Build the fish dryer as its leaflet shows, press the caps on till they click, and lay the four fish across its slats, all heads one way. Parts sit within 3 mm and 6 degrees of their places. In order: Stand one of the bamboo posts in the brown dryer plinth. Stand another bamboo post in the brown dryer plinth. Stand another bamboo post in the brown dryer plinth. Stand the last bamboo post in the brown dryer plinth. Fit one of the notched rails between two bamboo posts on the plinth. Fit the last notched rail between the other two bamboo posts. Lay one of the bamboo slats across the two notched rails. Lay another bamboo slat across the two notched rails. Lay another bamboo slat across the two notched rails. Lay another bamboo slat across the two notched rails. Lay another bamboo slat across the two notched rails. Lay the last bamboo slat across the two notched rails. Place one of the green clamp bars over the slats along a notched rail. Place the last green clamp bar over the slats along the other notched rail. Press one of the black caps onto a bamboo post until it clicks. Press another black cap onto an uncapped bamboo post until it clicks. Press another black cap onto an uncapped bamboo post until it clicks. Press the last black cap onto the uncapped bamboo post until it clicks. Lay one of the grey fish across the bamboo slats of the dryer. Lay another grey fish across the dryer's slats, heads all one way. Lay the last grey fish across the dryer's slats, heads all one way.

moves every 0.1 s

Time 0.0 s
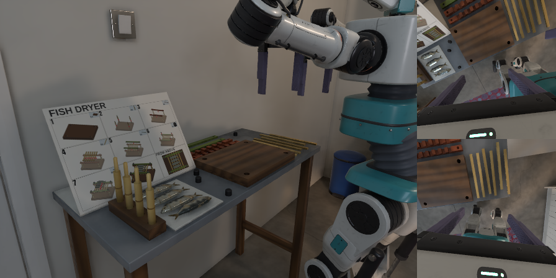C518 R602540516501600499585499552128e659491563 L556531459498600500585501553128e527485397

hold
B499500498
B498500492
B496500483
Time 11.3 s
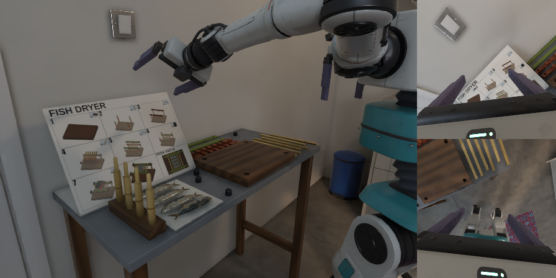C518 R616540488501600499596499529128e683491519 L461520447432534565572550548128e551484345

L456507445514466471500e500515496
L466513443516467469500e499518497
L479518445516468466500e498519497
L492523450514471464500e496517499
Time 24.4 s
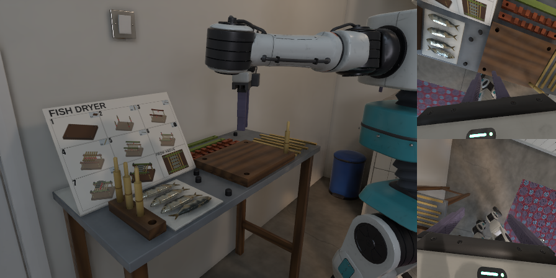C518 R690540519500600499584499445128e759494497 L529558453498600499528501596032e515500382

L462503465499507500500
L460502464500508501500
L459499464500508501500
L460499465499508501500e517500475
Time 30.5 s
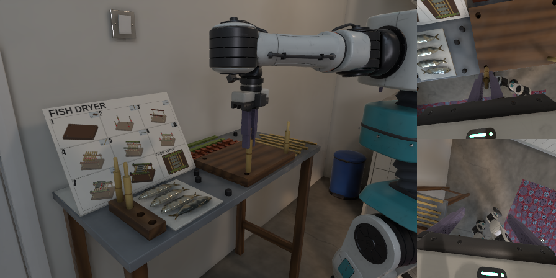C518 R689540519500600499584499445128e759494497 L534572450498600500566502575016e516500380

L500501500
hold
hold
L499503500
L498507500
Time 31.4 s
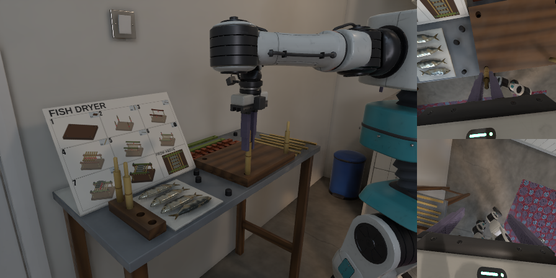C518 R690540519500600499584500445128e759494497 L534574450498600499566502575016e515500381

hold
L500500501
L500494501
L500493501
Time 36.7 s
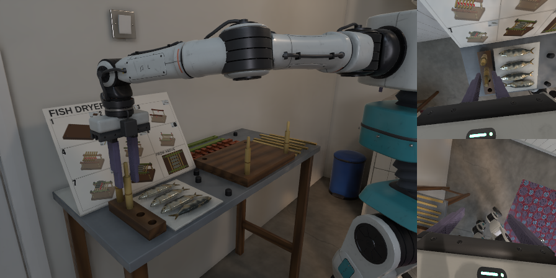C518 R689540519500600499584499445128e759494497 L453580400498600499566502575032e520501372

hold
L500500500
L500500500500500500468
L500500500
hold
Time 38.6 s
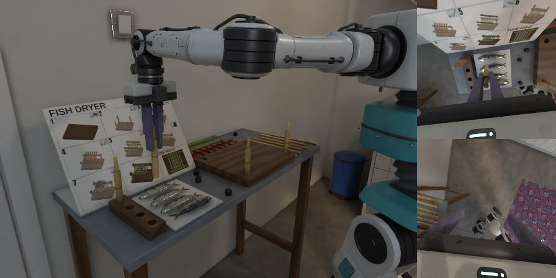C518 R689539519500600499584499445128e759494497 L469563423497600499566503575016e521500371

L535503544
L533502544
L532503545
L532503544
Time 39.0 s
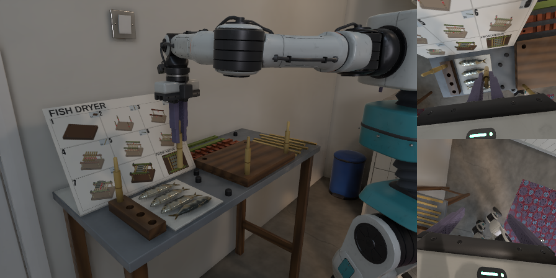C518 R689540519500600499584499445128e759494497 L483564442497600499566502575016e517500378

L531502543
L530503544
L530503546
L531502547
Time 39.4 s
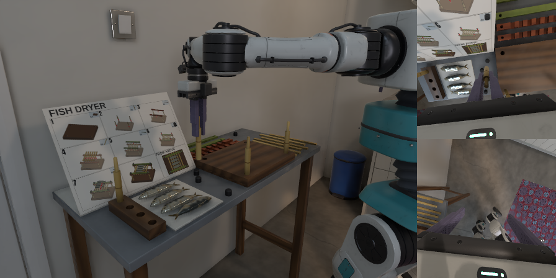C518 R689540519500600499584499445128e759494497 L496566462497600499566502575016e512501392

L533502545
L534503543
L535504543
L533503545
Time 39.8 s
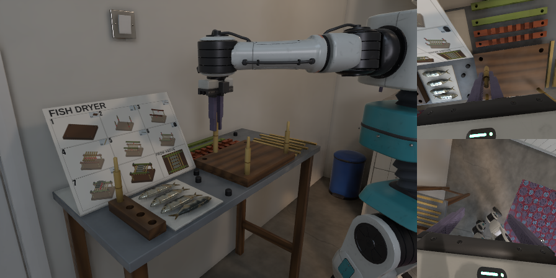C518 R689540519500600499584499445128e759494497 L511567482498600499566502575016e509504410

L531503545e503502546
L530503543e506500544
L530502542e509501543
L531503543e513502546
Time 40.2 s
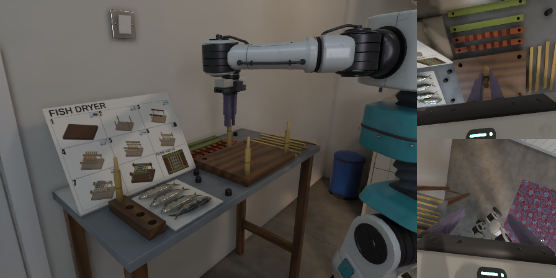C518 R689540519500600499584499445128e759494497 L524568501498600499566502575016e511505431

L532503545
L532502546
L530502544
L525505537
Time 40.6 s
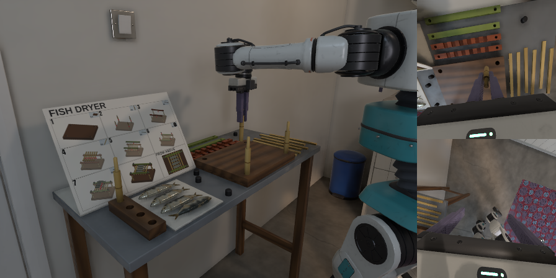C518 R689540519500600499584499445128e759494497 L538569521498600499566502575016e520506452

L518507529
L510506516
L504504504
L500503499
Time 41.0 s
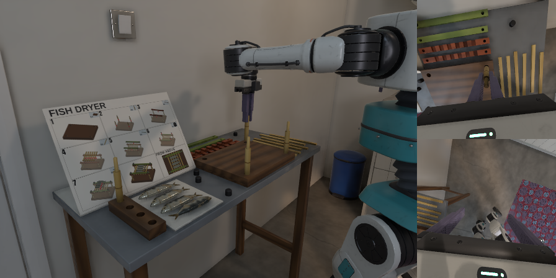C518 R689540519500600499584499445128e759494497 L543572529498600500566502575016e526507459

L499503499
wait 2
L500500500
hold
L500501500
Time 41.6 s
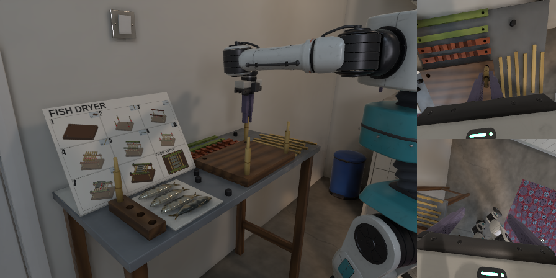C518 R689540519500600499584499445128e759494497 L543573529498600500566502575016e525507459

L500504501
L500507501
L500508501
L500507500
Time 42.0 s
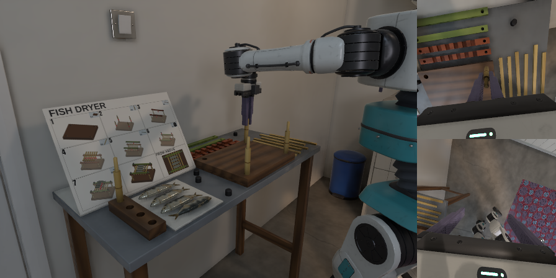C518 R689540519500600499584499445128e759494497 L543576529498600500566502575016e526509459

L500504500
hold
hold
hold
L499507501
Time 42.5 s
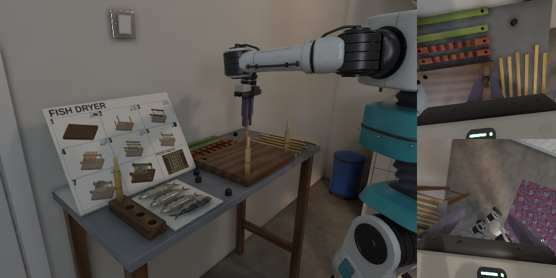C518 R689540519500600499584499445128e759494497 L543576529498600500566502575016e526509459

L499513501500500500516
L499510501e501500502
L499503501500500500500
hold
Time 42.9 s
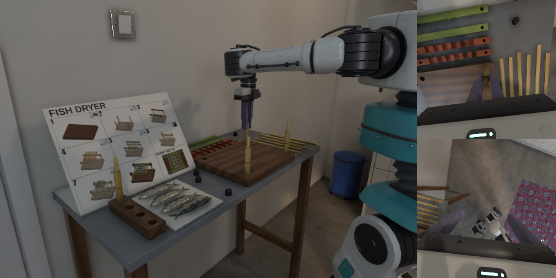C518 R690540519500600499584499445128e759494497 L543580530498600499566502575029e526510460

hold
hold
hold
hold
L501486499
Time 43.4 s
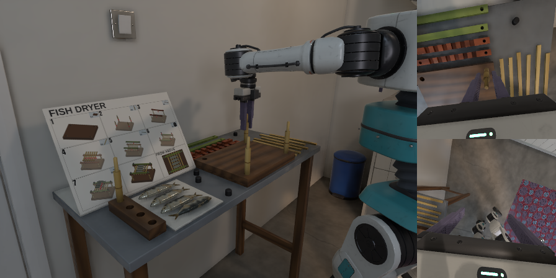C518 R689540519500600499584499445128e759494497 L543580530498600500566502575032e526510460

L501471498
L499458498
L495453495500501500500
L485461483501503500500
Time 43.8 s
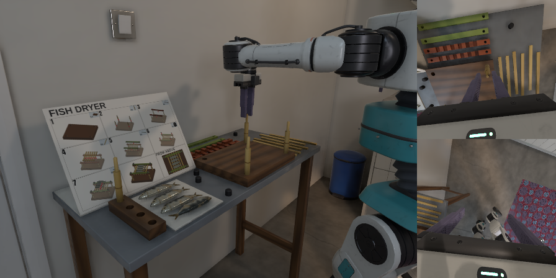C518 R690540519500600499584499445128e759494497 L542564529498600500567501575032e525503459

L476474471501505501500
L470487462501507501500
L469495460502508501500e476498453
L467501459502508501500e479499451
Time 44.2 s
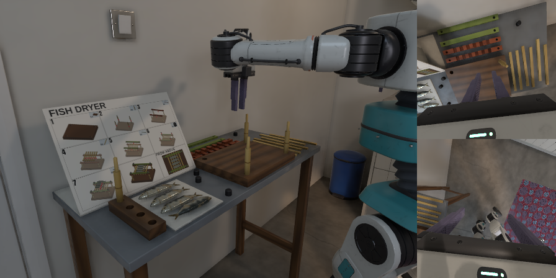C518 R689540519500600498584499445128e759494497 L530556513496600504574500568032e515501441

L465502461502508500500e484499453
L464502461501507500500
L464500460502507501500
L466500459502508501500
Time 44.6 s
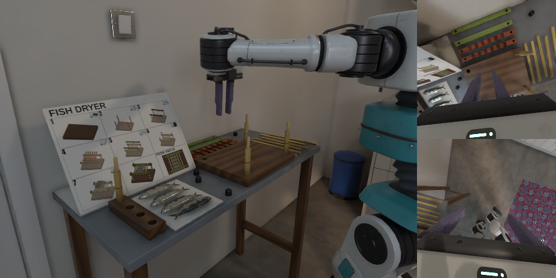C518 R689540519500600498584499445128e759494497 L514557496496600508581499559032e509501419

L466500458501508501500
L466502460501507501500
L467503462502507501500
L468503461502507502500
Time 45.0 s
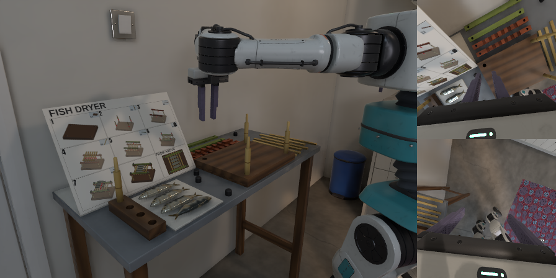C518 R689540519500600498584499445128e759494497 L499558478495599512587498549032e510502399

L468503458502507502500
L467503458502508501500
L464503460502508501500
L464502460502507501500
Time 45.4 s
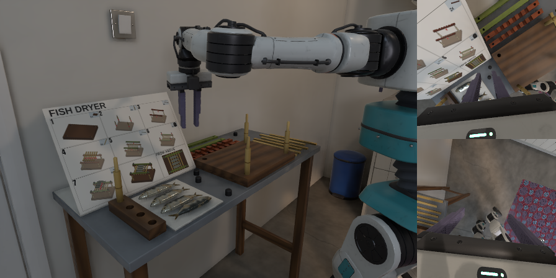C518 R690540519500600499584499445128e759494497 L484559460495599516592498538032e515501382

L465502460502507501500e510502475
L465501460502508502500e509504480
L465500461502508502500
L466501460502507501500
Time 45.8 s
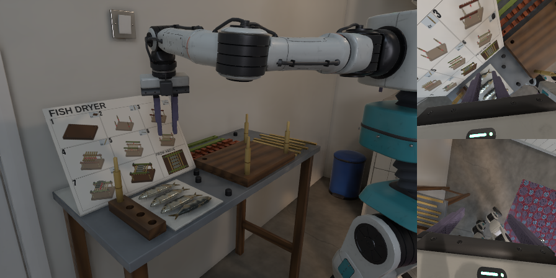C518 R689540519500600499584500445128e759494497 L469559442496598520596499527032e519502373

L466501460502507501500
L467501461502508502500
L468501462502508502500
L467501462502507502500
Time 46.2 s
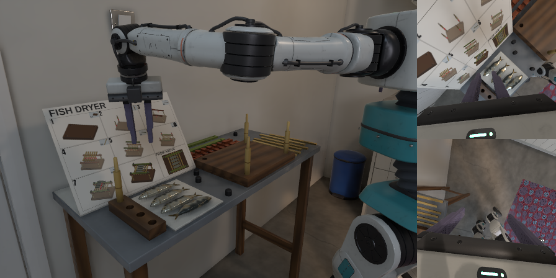C518 R689540519500600499584499445128e759494497 L454560425497597524599499516032e521501371

L467502464502507502500
L474503471501506502500
L481504479501504502500
L490503489500502501500
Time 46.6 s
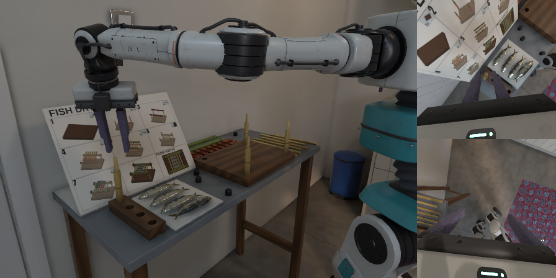C518 R689540519500600499584499445128e759494497 L443561411498596528600500507032e518502375

hold
hold
hold
L499512499
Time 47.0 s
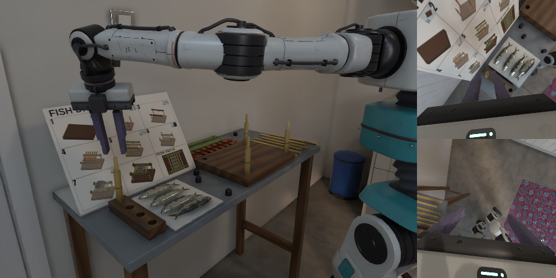C518 R690540519500600499584499445128e759494497 L442561411497596527600501506032e518502376

L499525499
L499534499
L499537499
L498531500500500501500
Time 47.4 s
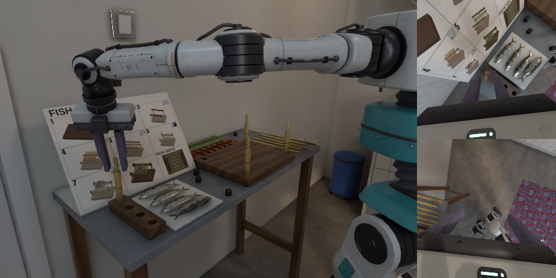C518 R689540519500600499584499445128e759494497 L442575410498596527600501507032e517503377

L498521501
L499510500
hold
L500500500
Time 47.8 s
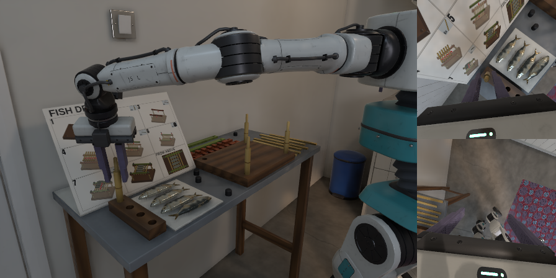C518 R690540519500600499584499445128e759494497 L441581410497596527600502506032e517504378

L500500500500500500468
hold
hold
hold
hold
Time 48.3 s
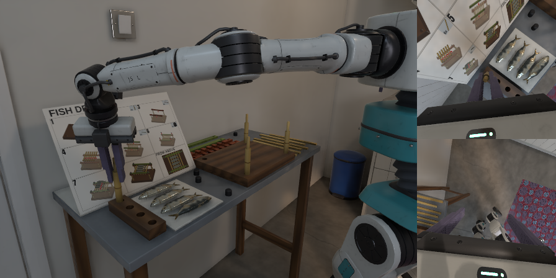C518 R689540519500600499584499445128e759494497 L441581410497596527600501506016e517504378

hold
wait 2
L500486500
L501471501
L506462507e505499492
